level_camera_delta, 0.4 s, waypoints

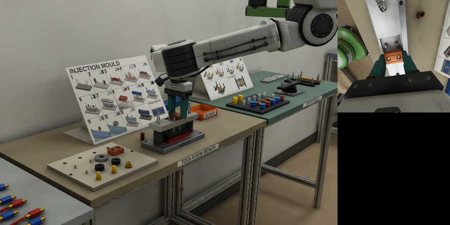R 42 462 1476, 0 100 0, -75 0 66, 46. Base. Camera 570, 1 30 96, 100 -2 0

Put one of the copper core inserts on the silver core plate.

R500500500500500500515 B500500500
